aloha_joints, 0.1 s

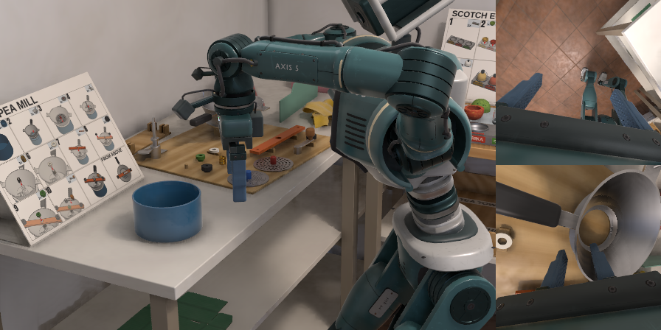R joints 95 96 -98 101 -116 93 13, 328 -618 948, -6 -42 -90, -12 -90 43, 38. L joints -20 127 37 108 127 -90 37, 382 303 1136, 0 0 -100, 0 -100 0, 110. Torso joints 380. Base. Camera 469 1555 1658, -8 -93 -37, -100 9 -3
[-0.346, 2.218, 0.646, 1.892, 2.208, -1.563, 0.640, 1.00, 1.651, 1.667, -1.702, 1.765, -2.017, 1.625, 0.234, 0.34, 0.380, 0.000, 0.000, 0.000]

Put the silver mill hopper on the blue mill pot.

[-0.346, 2.218, 0.646, 1.892, 2.208, -1.563, 0.640, 1.00, 1.631, 1.668, -1.718, 1.749, -2.021, 1.584, 0.233, 0.34, 0.380, 0.000, 0.000, 0.000]
